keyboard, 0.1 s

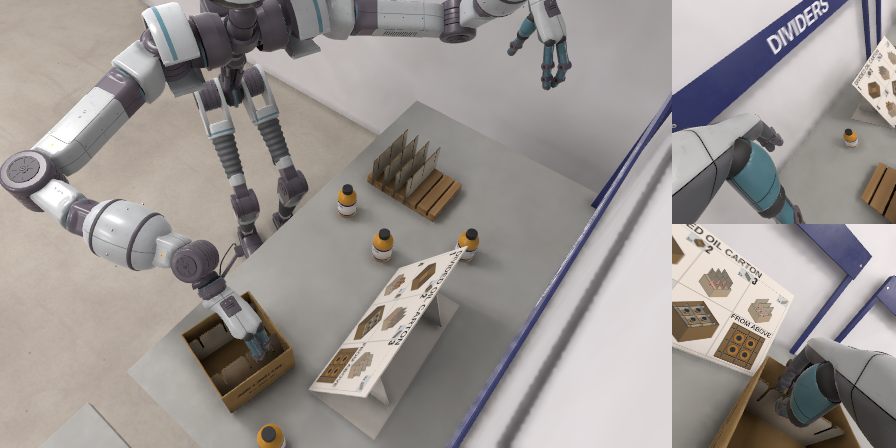R -176 1106 418, 20 94 -27, 58 -33 -74, 2, tips 22 46 153, 33 68 155, 9 69 154. L 492 773 1023, 0 100 0, -46 0 89, 119, tips 21 14 152, 30 -130 154, 6 -130 154. Base. Camera 1213, 1 82 57, 100 -1 0

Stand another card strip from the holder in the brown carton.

R> z4 thumb 0 -2 0 index 0 2 0 middle 0 2 0
